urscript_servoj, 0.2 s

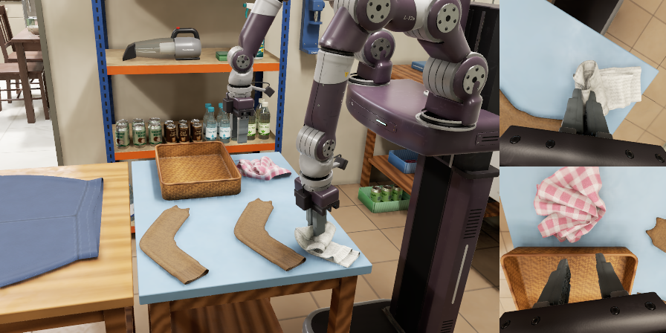R joints 1 33 23 98 0 26 -11, 452 -194 931, 0 0 -100, -18 98 0, 39. L joints 9 39 32 100 18 19 -7, 363 212 851, -15 -12 -98, -33 94 -7, 8. Torso joints 766. Base. Camera 756 1064 1398, -24 -89 -40, -97 25 3
servoj([0.0142, 0.5774, 0.3975, 1.7047, 0.0050, 0.4599, -0.1993]) # right
rq_move(148) # right
servoj([0.1505, 0.6760, 0.5592, 1.7494, 0.3120, 0.3348, -0.1191]) # left
rq_move(233) # left
set_torso([0.766])
set_base([0.000, 0.000, 0.0000])

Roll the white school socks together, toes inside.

servoj([0.0141, 0.5780, 0.3977, 1.7043, 0.0036, 0.4591, -0.1980]) # right
servoj([0.3938, 0.5022, 0.8002, 1.6822, 0.8719, 0.4286, -0.7784]) # left
rq_move(244) # left
